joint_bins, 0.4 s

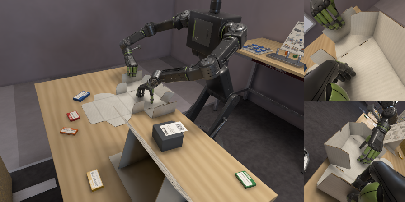R joints 51 56 -64 87 107 -65 -72, 452 -243 77, 1 5 -100, 4 100 5, 0, tips 15 37 125, 21 49 125, 4 51 124, -13 51 122, -28 52 110. L joints 70 23 -101 78 97 -34 -35, 474 -12 16, 1 -1 -100, -16 99 -1, 80, tips 15 3 124, 21 -93 126, 4 -91 124, -12 -95 122, -28 -95 107. Torso joints 471. Base. Camera 1045 999 729, -44 -72 -53, -87 50 3

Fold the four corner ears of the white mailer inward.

136 124 128 142 121 127 151 0 128 128 128 128 129 128 128 129 128 127 129 128 128 128 128 128 128 128 128 128 128 128 209 128 128 128 128 128 128 128 128 128 128 128 128 128 128 128 128 128 128 128
